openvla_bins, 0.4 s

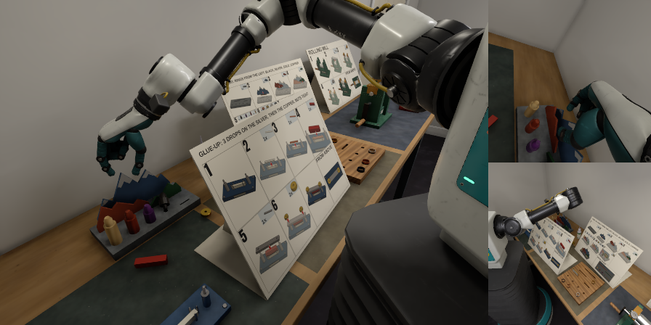R -259 16 573, -9 89 45, -97 2 -24, 19, tips 15 23 124, 16 71 125, 6 43 74, -10 40 66, -21 40 59. Base. Camera 1345, -4 -85 -52

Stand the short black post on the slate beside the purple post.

137 138 143 135 125 122 50 128 128 128 128 128 128 128 128 128 128 128 128 128 128 128 128 128 128
